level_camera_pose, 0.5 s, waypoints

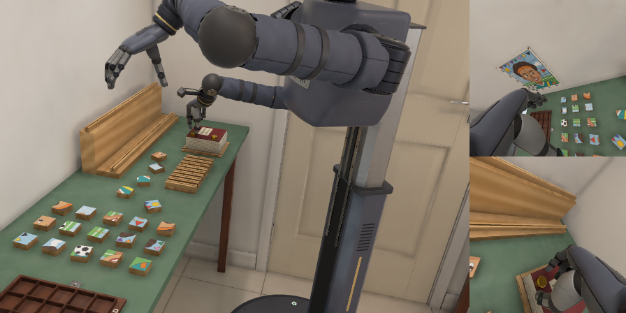R -103 599 1499, 0 100 0, -46 0 89, 24, tips 15 20 124, 15 74 126, 6 44 74, -10 40 66, -21 39 59. L -198 288 979, 0 100 0, 97 0 26, 96, tips 15 12 123, 21 -106 124, 4 -106 125, -13 -107 122, -28 -104 102. Base. Camera 1470, 3 42 91, 100 -8 0
R474650625500600500454500589024t500500500i500500500m500500500r500500500l500500500 L450572495500600500597500526096t500500500i500500500m500500500r500500500l500500500 B500500500

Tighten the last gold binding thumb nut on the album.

R483631622500600500453500588036t500490500i500510500r500501499
